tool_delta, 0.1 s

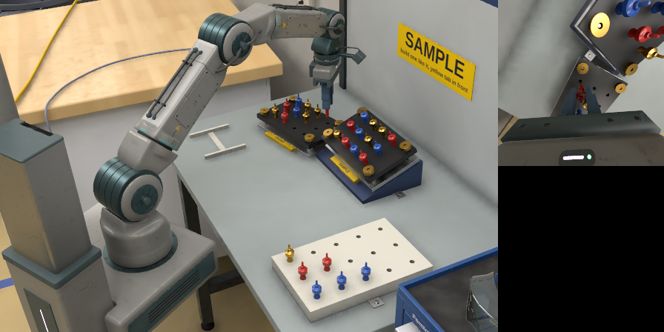R 148 872 1604, -1 100 0, -36 -1 -93, 17. Base. Camera 1782, -4 55 83, 100 7 0

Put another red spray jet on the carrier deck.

R501499504501500500483 B500500500
